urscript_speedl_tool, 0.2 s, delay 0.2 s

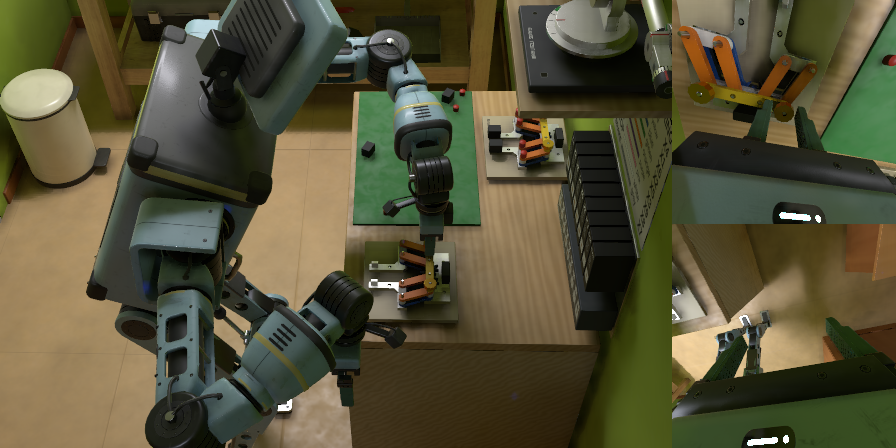R -45 1341 803, 0 100 0, -5 0 -100, 110. L 124 1486 1195, 0 100 0, 3 0 100, 32. Base. Camera 1563, -4 76 64, 100 5 0

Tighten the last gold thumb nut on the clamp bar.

speedl(in_tool([0.000, 0.000, 0.000, 0.00, 0.00, 0.00]), a=5) # right
rq_move(0) # right
speedl(in_tool([0.000, 0.000, 0.000, 0.00, -0.01, -2.11]), a=5) # left
rq_move(180) # left
set_base([0.000, 0.000, 0.00])
